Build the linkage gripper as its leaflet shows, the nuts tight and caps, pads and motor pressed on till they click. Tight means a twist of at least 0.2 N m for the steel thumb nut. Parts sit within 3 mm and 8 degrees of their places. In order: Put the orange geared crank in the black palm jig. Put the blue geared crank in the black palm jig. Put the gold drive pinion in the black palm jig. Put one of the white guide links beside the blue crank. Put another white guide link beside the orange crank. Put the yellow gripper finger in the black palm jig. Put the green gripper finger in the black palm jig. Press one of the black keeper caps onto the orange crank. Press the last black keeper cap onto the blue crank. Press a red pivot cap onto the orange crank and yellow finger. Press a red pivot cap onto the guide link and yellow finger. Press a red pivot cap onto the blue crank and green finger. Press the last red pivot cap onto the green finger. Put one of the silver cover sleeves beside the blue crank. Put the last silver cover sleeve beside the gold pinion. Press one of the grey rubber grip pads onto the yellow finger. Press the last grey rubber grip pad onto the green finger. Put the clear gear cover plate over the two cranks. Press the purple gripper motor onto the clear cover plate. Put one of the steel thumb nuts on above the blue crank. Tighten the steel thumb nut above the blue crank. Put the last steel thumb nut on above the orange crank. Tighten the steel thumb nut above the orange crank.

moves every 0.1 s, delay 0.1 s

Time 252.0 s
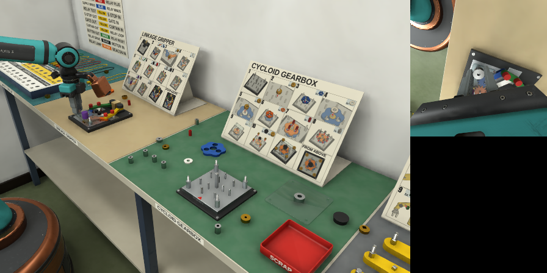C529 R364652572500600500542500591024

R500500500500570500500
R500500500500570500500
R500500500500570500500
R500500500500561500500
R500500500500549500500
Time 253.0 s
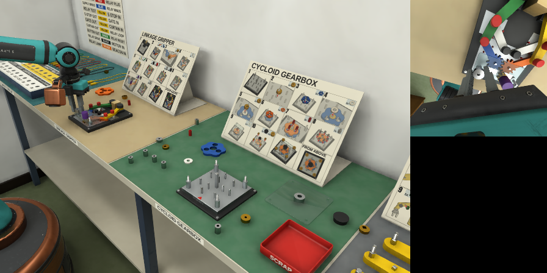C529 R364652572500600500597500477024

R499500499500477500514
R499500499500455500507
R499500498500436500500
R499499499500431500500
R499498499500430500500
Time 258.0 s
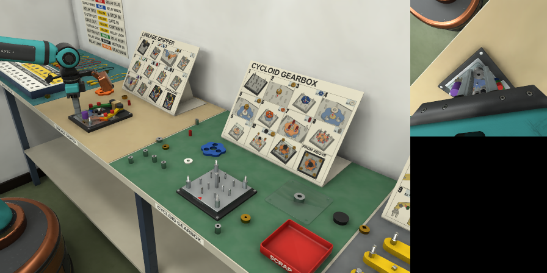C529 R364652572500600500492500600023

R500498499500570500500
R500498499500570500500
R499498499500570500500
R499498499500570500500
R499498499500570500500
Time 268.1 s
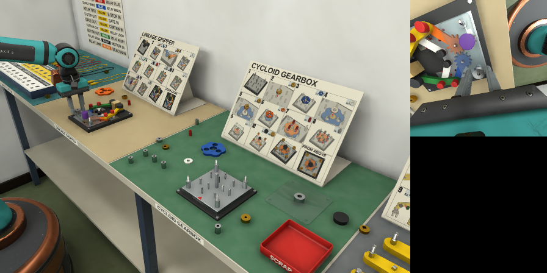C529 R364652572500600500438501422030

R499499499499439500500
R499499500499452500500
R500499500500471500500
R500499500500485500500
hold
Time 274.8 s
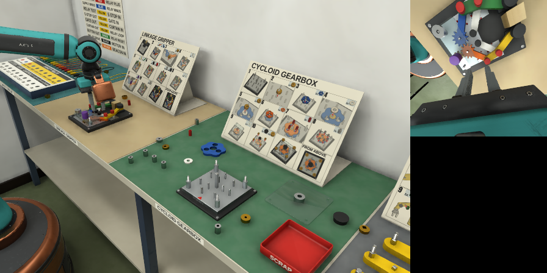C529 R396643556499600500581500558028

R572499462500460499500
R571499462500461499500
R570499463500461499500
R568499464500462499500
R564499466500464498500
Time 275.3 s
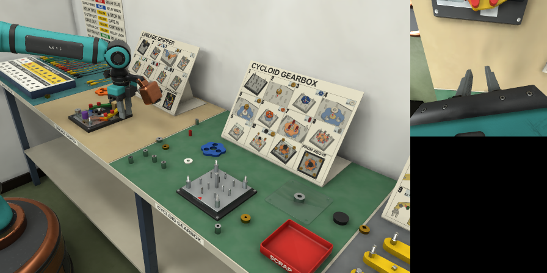C529 R425643540499600501537500593028

R559500469500468498500
R553500472500471499500
R546502476499474499500
R539504479499478499500
R530508483500483499500
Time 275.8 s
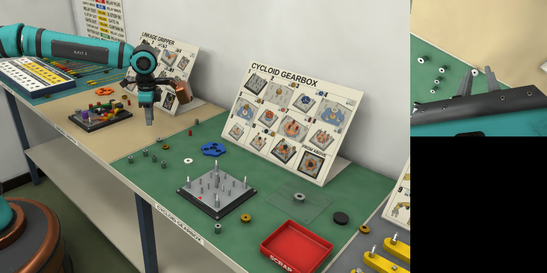C529 R447644529500600500496500600028

R521512488500488499500
R512513493500493500500
R505512497
R501508499
R500505499
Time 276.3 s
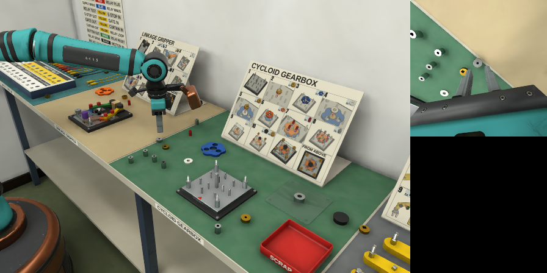C529 R453649525500600500485500599028

hold
hold
hold
R498499500
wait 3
R499505499500500500509
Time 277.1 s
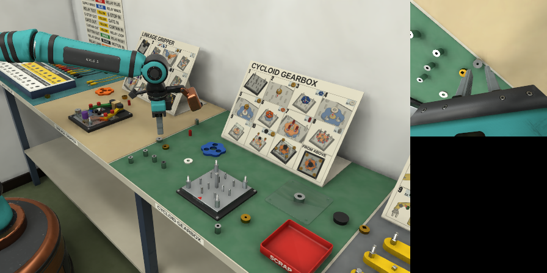C529 R453650525500600500485500599028

R499513499
R499520499
R498522499
R498519499
R498514499
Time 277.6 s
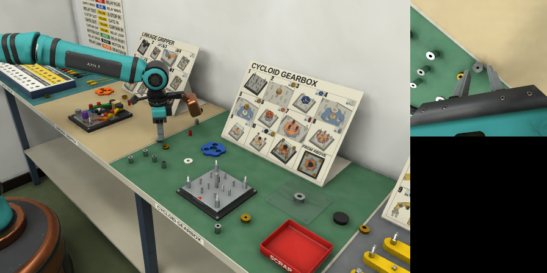C529 R453657525500600500485500599037

R499509499
R499505500
R499501500
hold
hold
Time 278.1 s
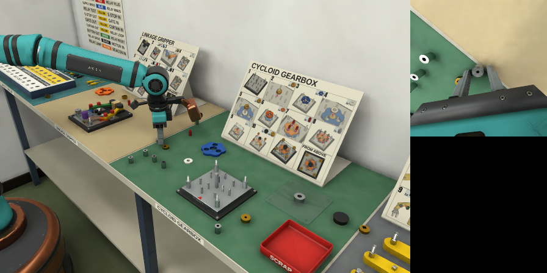C529 R453660525500600500485500599037

hold
hold
R499498499500500499463
hold
hold
R499499500
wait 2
R499494500
R499487500
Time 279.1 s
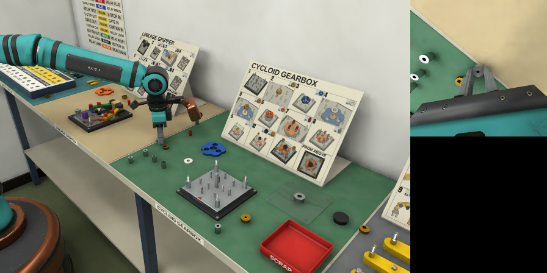C529 R453660525500600500485500599023

R499479500
R498475499
R498477499
R499482499
R499488500
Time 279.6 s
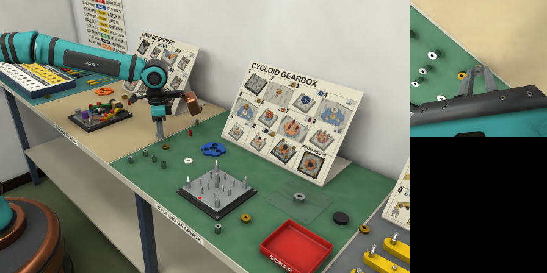C529 R453653525501600500485500599023

R499493500
hold
hold
hold
R496490500
R491482502
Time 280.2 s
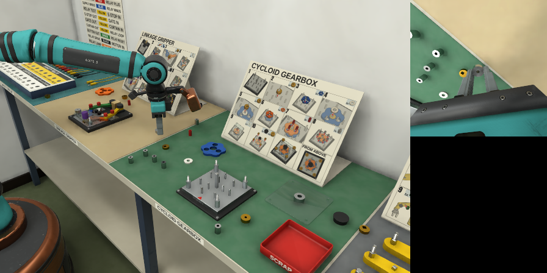C529 R453651525500600500485500599023

R478476508500499500500
R463476514
R447481521
R435488525500499500500
R428493528
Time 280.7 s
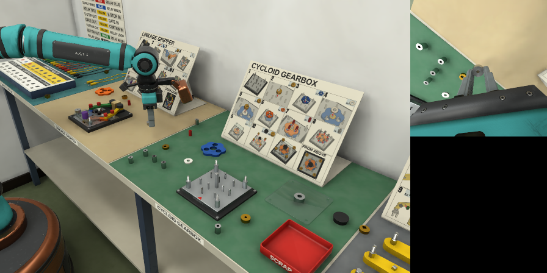C529 R441643530501600500484501599023

R426497529501498501500
R427498529
R428499528
R431499527500499500500
R436499525500499500500
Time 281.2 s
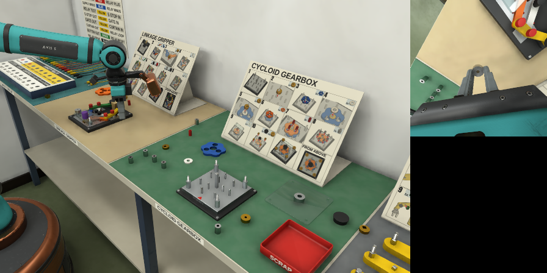C529 R411642543500600500483500598023

R442499522
R448500520
R455500517
R461501515501499501500
R470504512
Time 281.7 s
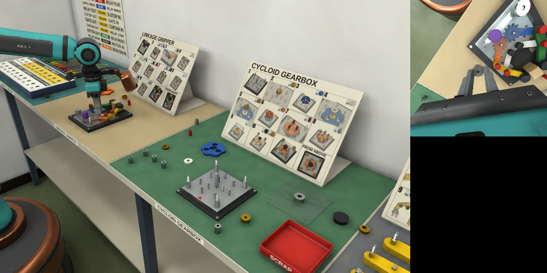C529 R389642552501600500482501598023

R478507509
R487508505500500500500
R493507502
R497506500
R499505499
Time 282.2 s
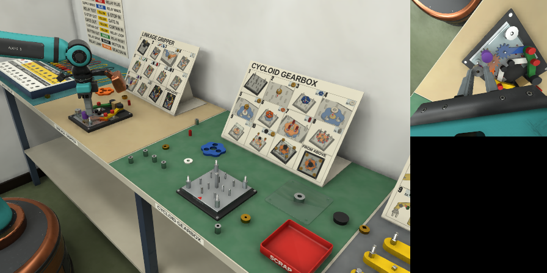C529 R382645555500600500481500598023

R499503499
R499502500
hold
hold
hold
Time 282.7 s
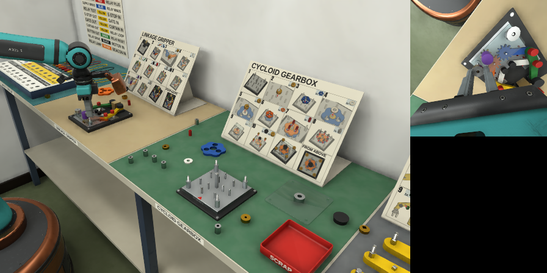C529 R382647555500600500481500598023

hold
R499500499
R499502499
R499504499
R499505499
R499505499
R499505499
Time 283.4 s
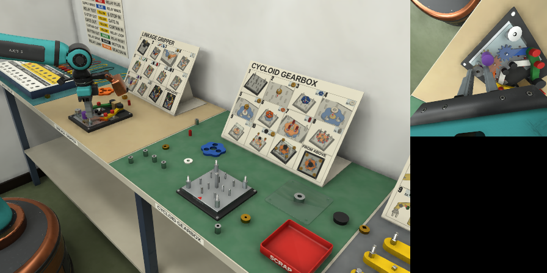C529 R382649555500600500481500598023

R499505500
R499506500
R499505500
hold
hold
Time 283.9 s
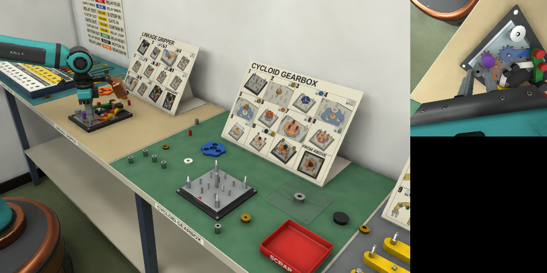C529 R382651555500600500481500598023

R499500498500523500500
R499500497500545500500
R499500496500564500500
R498500496500569500500
R497499496500571500500
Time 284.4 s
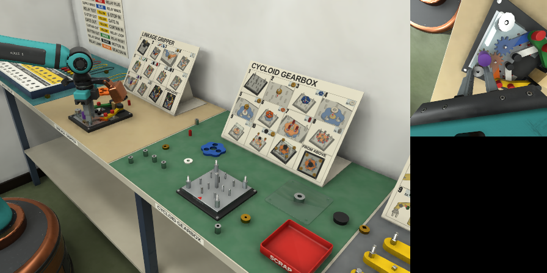C529 R382651554500600500529500596023

R497499496500571500500
R496499497500571500500
R496499498500570500500
R496499498500563500500
R496499499500551500500
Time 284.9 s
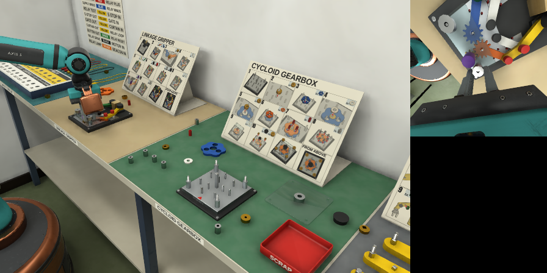C529 R381651553500600500597500525023

R497499499500534500500
R498499499500518500500
hold
hold
hold
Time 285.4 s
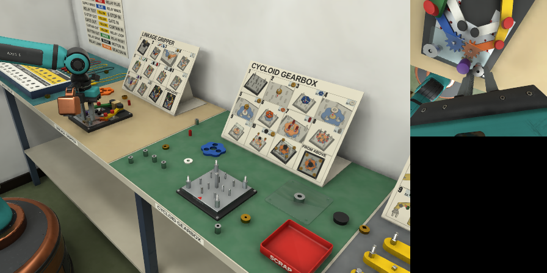C529 R381651553500600500599500486023

R499499499500496500515
R500499499500478500507
R502499499500456500500
R503499500500438500500
R503499501500431499500
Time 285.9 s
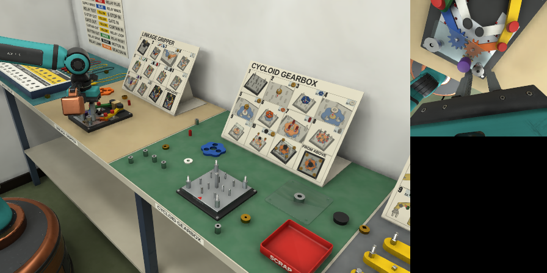C529 R381651553500600500599500515030

R502499502500429499500
R501499502500429499500
R501499502500430500500
R500499503500430500500
R500499503500437500500
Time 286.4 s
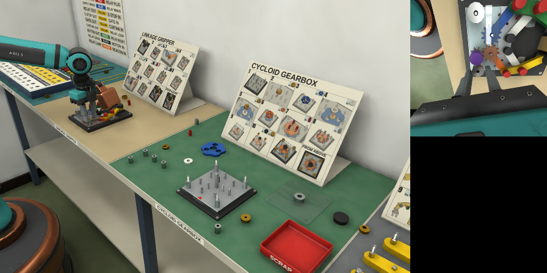C529 R382651554500600500539500592030

R499499502501448499500
R499499501501466499500
R499499500501482500500
hold
hold
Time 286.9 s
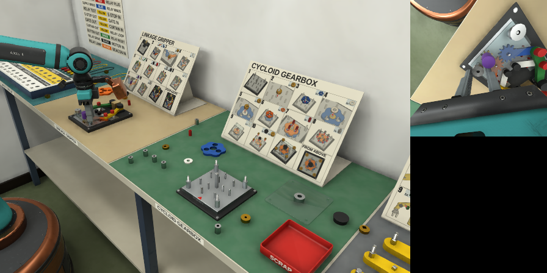C529 R382651555500600500481500598030

hold
R499498499500504500470
R499498498500523500500
R499499497500545500500
R498499496500562500500
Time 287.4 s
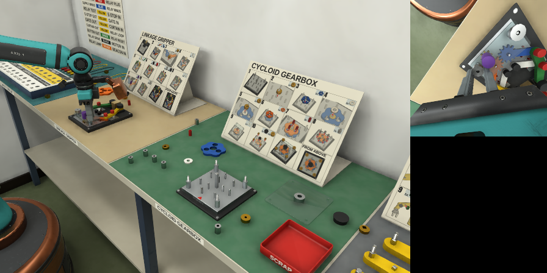C529 R382652555500600500493500600023

R497499496500569500500
R497498496500570500500
R496498497500570500500
R496498497500570500500
R495498498500570500500
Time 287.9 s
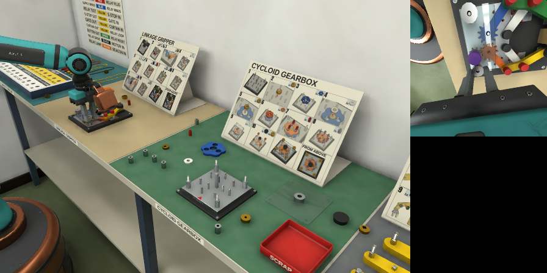C529 R382652553500600501579499562023

R495498498500563500500
R496498499500552500500
R497498499500534500500
R498498500500518500500
hold
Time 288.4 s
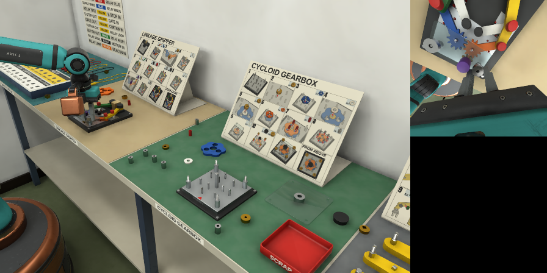C529 R381652553501600500599499489023

hold
hold
R499498500500497500514
R500498500500478500507
R501498500500456500500
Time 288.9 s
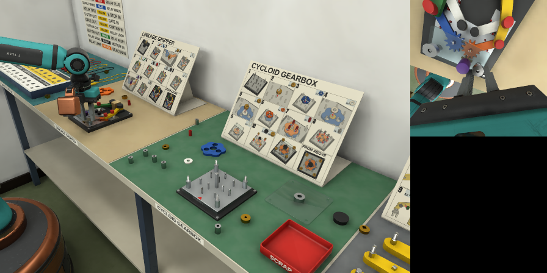C529 R381651553500600500600500492031

R502499500500438500500
R503499500500431500500
R502499501500429500500
R502499502500429499500
R501499503500430499500
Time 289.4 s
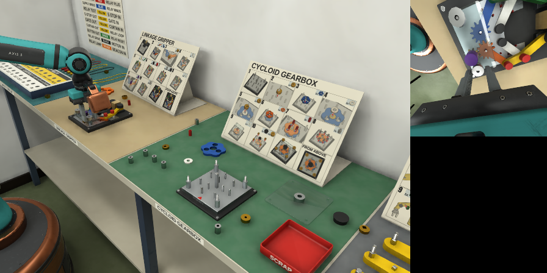C529 R382651554500600500565500576030

R500499503500430499500
R500499503500437500500
R499499502500448500500
R499499501500466500500
R499499500501482500500
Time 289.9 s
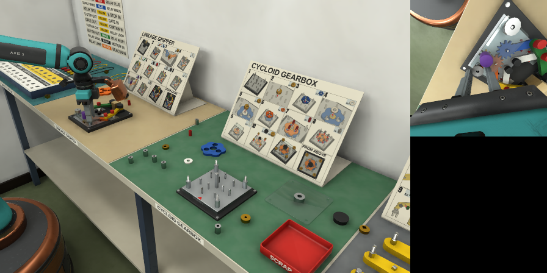C529 R382651555500600500486500599030

hold
hold
hold
R499499499500504500470
R499499498500523500500
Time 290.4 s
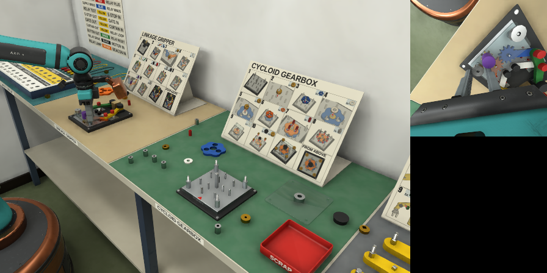C529 R382651555500600500481500598029

R499499497500545500500
R498499496500562500500
R498499496500569500500
R497499496500570500500
R496499497500570500500
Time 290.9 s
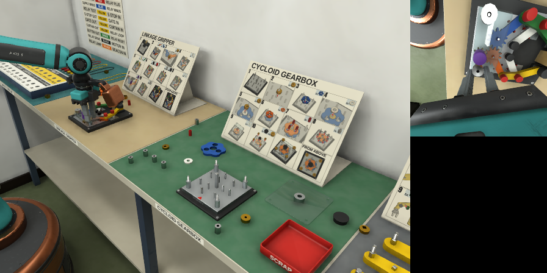C529 R382651554500600500557500582024

R496499497500570500500
R495499498500570500500
R495499498500563500500
R496499499500552500500
R497499499500534500500
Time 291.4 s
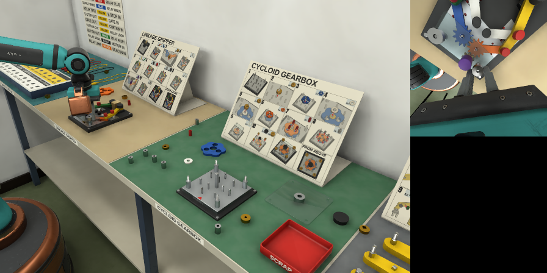C529 R381651553501600500600499502024

R498499499500518500500
hold
hold
hold
R499499500500497500515
R500499500500478500507
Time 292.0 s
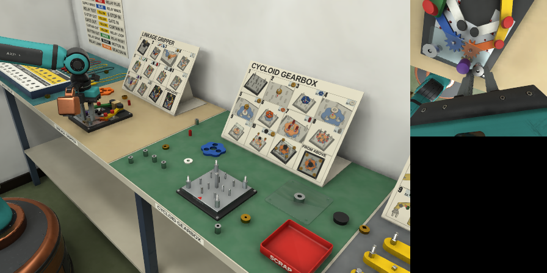C529 R381651553500600500599500486024

R501499500500456500500
R502499500500438500500
R502499501500431500500
R502499501500429500500
R502499502500429500500
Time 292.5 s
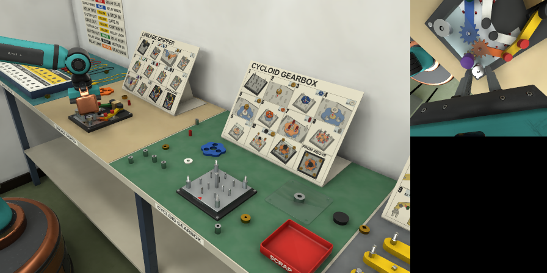C529 R381652553500600500585500553031

R501499502500430499500
R501499503500430499500
R500499503500437499500
R499499502500448500500
R499499501501466500500
